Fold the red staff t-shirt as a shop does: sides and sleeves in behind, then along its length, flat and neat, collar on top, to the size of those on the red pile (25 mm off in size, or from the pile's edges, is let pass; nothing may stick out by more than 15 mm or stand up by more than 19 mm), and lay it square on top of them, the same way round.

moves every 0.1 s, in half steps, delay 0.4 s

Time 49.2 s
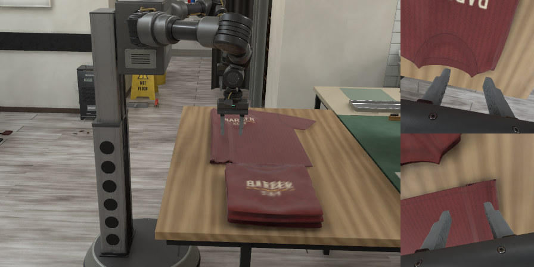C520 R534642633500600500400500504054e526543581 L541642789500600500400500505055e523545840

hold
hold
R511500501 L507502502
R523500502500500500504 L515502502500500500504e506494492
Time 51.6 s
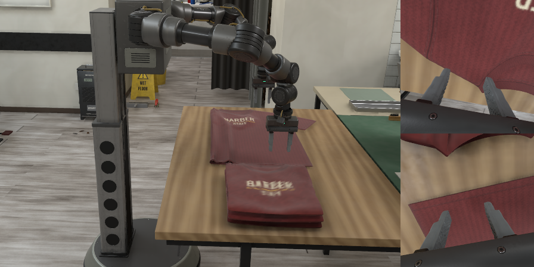C520 R580659632500600501400500504056e539553600 L586658788500600499400500505056e542555816

R500526500 L500526500
R500518500 L500518500
R498508500500500500497 L500508500
R498504500 L498504500500500500497
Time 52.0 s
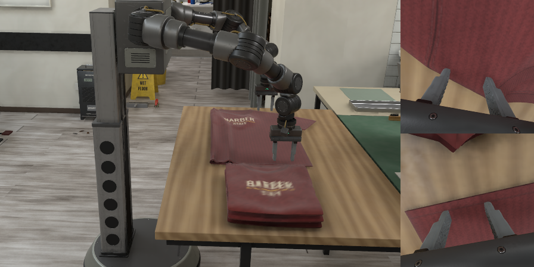C520 R583668632500600501400500504056e541560606 L590668787500600499400500505056e544562809

L500504500500500500490
hold
L500504500500500500509
hold
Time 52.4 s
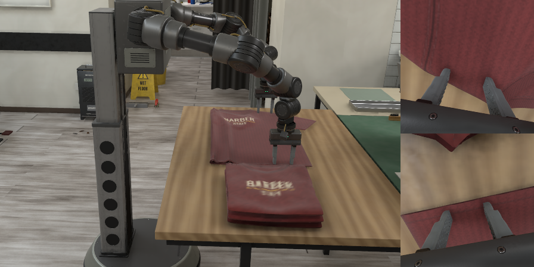C520 R583670632500600501400500504053e541563607 L589670787500600499400500505056e544564808

R500504500500500500505
hold
hold
R498504500500500500492 L498504500500500500495
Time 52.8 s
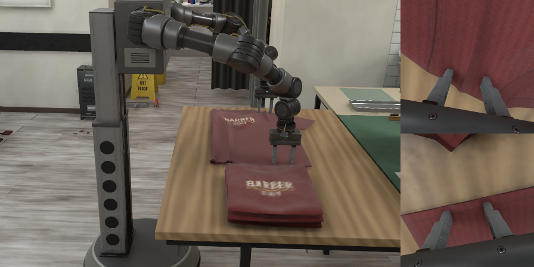C520 R583670632500600500400500504053e541563607 L589670787500600499400500505054e544564808

R496504501500500500490 L496504501500500500490
R494504500 L494504501
R494504500 L494504501502500500496
R494504500500500500492 L492504502
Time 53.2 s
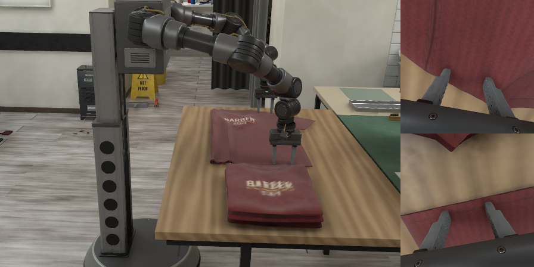C520 R583670632500600500400500504057e541563607 L589670787500600499400500505055e544564808

R494504500500500500490 L494504501500500500495
R494504500 L492504502
R494504500500500500494 L494504501500500500496
R492504500 L492504502
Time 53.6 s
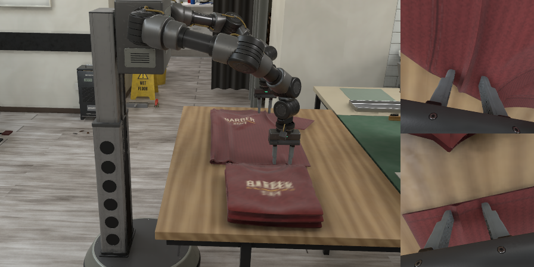C520 R582670632500600500400500504041e541563606 L589670787500600500400500505041e544564809

R494504500500500500495 L494504501500500502495
R493504498 L492504502
R493504498500500502496 L494504501500500500495
R491504498 L492504502
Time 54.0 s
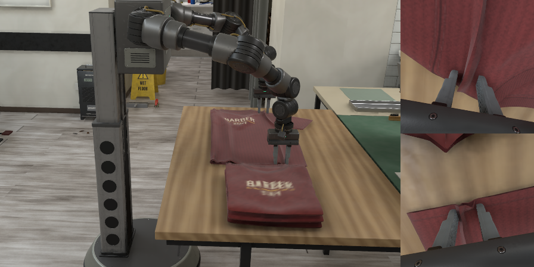C520 R581670632501600500400501504031e540563605 L587670787501600500400501505032e543564810

R492504500498500500495 L492504502500500500496
R494504500 L492504500
R494504500500500500495 L494504500500500500495
R492504500 L492504500
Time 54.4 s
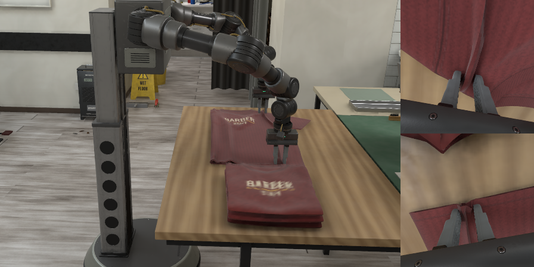C520 R580670632501600501400501504022e540563604 L586670787500600500400500505022e543564811

R494504500500500502496 L494504501500500502496
R494504500 L494504501
R494504500500500500497 L494504501500500500497
R491504498 L492504502
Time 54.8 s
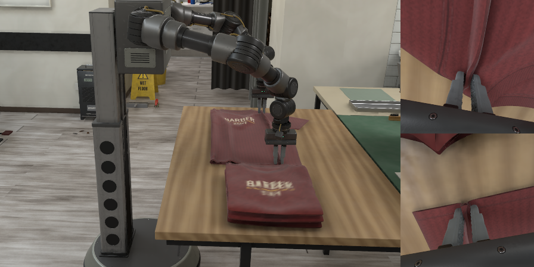C520 R579670632501600500400501504013e539562604 L585670787501600499400501505013e542564812

R491504498 L492504502500498500503
hold
L496504501500500502500
R498504499499502502508
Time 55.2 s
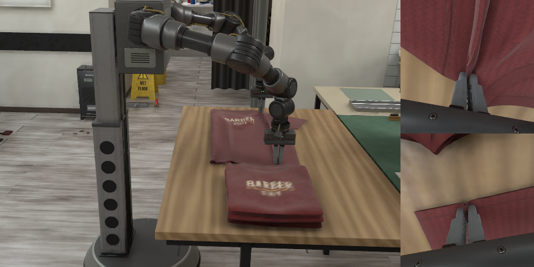C520 R578670632501600501400501504006e539562603 L584670787501600499400501505004e542564813

R498504499499502502490 L496504501500500502495
hold
hold
hold
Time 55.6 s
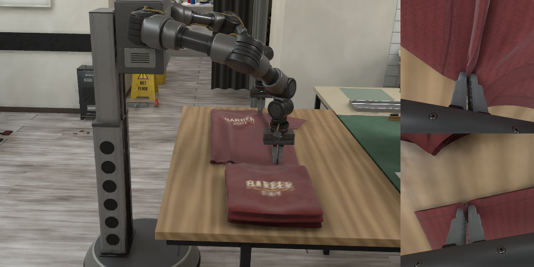C520 R578670632501600501400501504006e539562602 L584670787501600499400501504005e542563813

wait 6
R491496498500500502500 L492496502500500502500
R485486498501500504500e500480492 L484486504501500504500
R481478499500500506500e500476494 L481476505501500506500
R477470500500500506500 L478470503500500506500
R473466499500500506500 L474466502500500508500
